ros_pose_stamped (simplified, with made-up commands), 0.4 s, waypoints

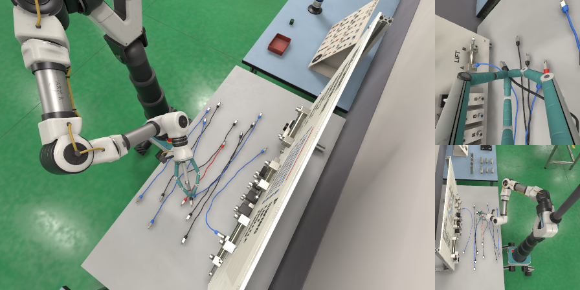R 531 -305 125, 61 -54 -57, -41 39 -82, 0, tips 0 -4 198, 5 3 198, -6 3 198. Base. Camera 709 -396 1038, -22 33 -92, 81 59 2
pose: {position: {x: 0.5314, y: -0.3050, z: 0.1253}, orientation: {x: -0.355, y: 0.812, z: -0.420, w: 0.194}}
gripper: {position: 0.0000}
thumb: {thumb_x: 0.0000, thumb_y: -0.0044, thumb_z: 0.1976}
index: {index_x: 0.0053, index_y: 0.0031, index_z: 0.1985}
middle: {middle_x: -0.0057, middle_y: 0.0035, middle_z: 0.1981}
base: {forward: 0.0000, left: 0.0000, turn_left: 0.000}

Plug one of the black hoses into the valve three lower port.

pose: {position: {x: 0.5781, y: -0.2327, z: 0.1073}, orientation: {x: -0.540, y: 0.691, z: -0.374, w: 0.302}}
gripper: {position: 0.0191}
thumb: {thumb_x: 0.0000, thumb_y: 0.0112, thumb_z: 0.1909}
index: {index_x: -0.0163, index_y: -0.0090, index_z: 0.1875}
middle: {middle_x: 0.0151, middle_y: -0.0087, middle_z: 0.1881}
base: {forward: 0.0000, left: -0.0001, turn_left: 0.000}
